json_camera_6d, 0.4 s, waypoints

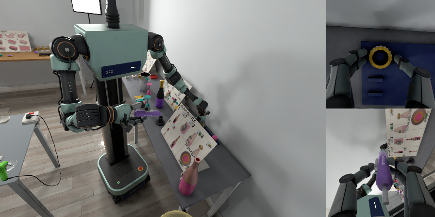R -80 19 649, 69 -2 73, -48 74 48, 26, tips 0 -22 146, 12 21 147, -12 22 147. L 338 150 1321, 14 72 68, 41 59 -70, 63, tips 0 40 146, 12 -38 147, -12 -42 146. Base. Camera 899, 10 -79 -60
{"right": {"position": [-0.080, 0.019, 0.649], "rotation": [0.547, 0.674, -0.496, -0.477, 0.738, 0.477], "gripper": 0.026, "thumb": [0.000, -0.022, 0.146], "index": [0.012, 0.021, 0.147], "middle": [-0.012, 0.022, 0.147]}, "left": {"position": [0.338, 0.150, 1.321], "rotation": [0.904, -0.372, 0.211, 0.406, 0.588, -0.700], "gripper": 0.063, "thumb": [0.000, 0.040, 0.146], "index": [0.012, -0.038, 0.147], "middle": [-0.012, -0.042, 0.146]}, "base": [0.000, 0.000, 0.000]}

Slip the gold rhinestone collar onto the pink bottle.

{"right": {"position": [-0.080, 0.019, 0.649], "rotation": [0.547, 0.674, -0.496, -0.477, 0.738, 0.477], "gripper": 0.011, "thumb": [0.000, -0.015, 0.144], "index": [0.012, 0.016, 0.146], "middle": [-0.012, 0.017, 0.146]}, "left": {"position": [0.337, 0.151, 1.322], "rotation": [0.903, -0.373, 0.214, 0.408, 0.581, -0.704], "gripper": 0.051, "thumb": [0.000, 0.032, 0.146], "index": [0.012, -0.031, 0.147], "middle": [-0.012, -0.040, 0.146]}, "base": [0.000, 0.000, 0.000]}
